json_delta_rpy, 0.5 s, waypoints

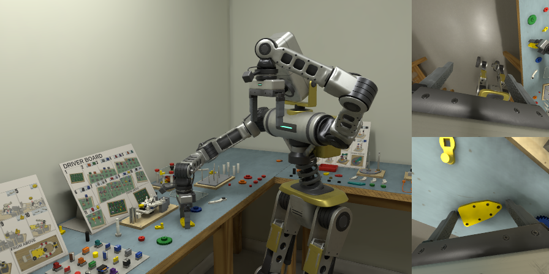R 487 -171 13, 0 0 -100, -29 -96 0, 102. L 402 236 463, 0 0 -100, 0 -100 0, 110. Base. Camera 1120 1125 629, -49 -85 -19, -87 50 -2

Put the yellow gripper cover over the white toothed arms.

{"right": {"position": {"x": 0.0, "y": 0.8, "z": 0.6}, "grip": 0.68}, "left": {"position": {"x": -0.1, "y": -0.1, "z": 0.0}}}
